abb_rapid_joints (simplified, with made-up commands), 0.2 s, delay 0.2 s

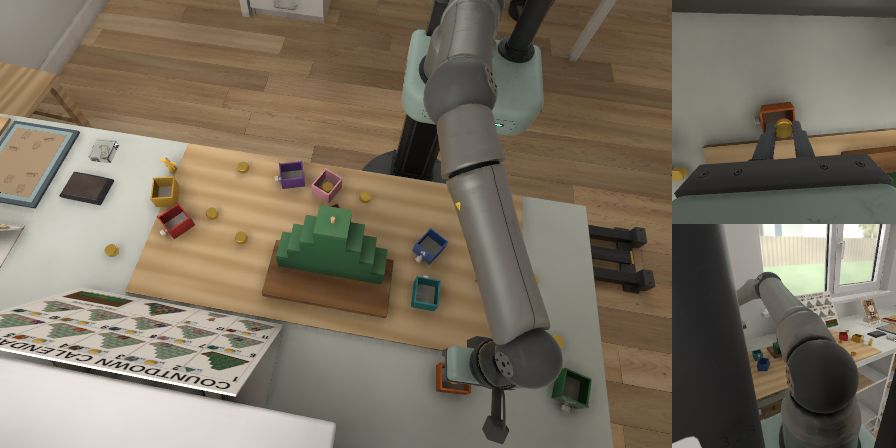R joints 11 68 44 55 -50 73 24, 726 54 63, 0 -12 -99, 7 -99 12, 23. Torso joints 475. Base. Camera 858 -149 819, -45 -7 -89, -18 98 2
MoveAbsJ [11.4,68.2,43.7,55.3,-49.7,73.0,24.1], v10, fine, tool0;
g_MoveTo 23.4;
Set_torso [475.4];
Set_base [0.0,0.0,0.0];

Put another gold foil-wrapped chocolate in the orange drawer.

MoveAbsJ [11.1,68.9,43.3,55.4,-49.8,72.2,24.4], v30, fine, tool0;
g_MoveTo 18.2;
Set_base [0.0,-0.1,0.0];
